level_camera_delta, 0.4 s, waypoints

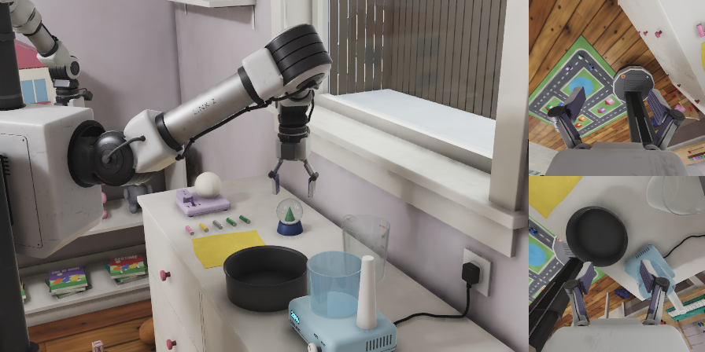R 54 517 1379, 0 100 -1, 95 0 -30, 74. L -568 494 1768, 0 100 0, 93 0 -36, 96. Camera 1640, -1 33 94, 100 3 0

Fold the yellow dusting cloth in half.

R417569572500475500485 L498502502500500500500
